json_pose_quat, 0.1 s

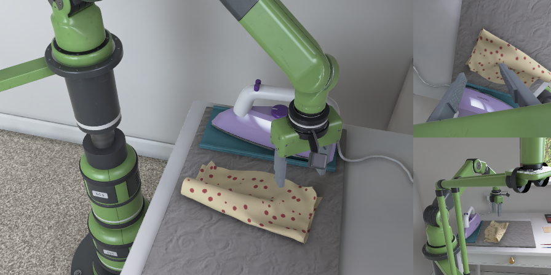R 492 221 115, 1 5 -100, -22 -97 -5, 70. Camera 890 -212 769, -61 36 -70, 51 86 0
{"arm": {"position": [0.492, 0.221, 0.115], "rotation": [0.027, -0.993, 0.112, -0.004], "gripper": 0.070}}

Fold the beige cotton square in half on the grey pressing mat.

{"arm": {"position": [0.464, 0.206, 0.110], "rotation": [0.023, -0.982, 0.185, -0.004]}}
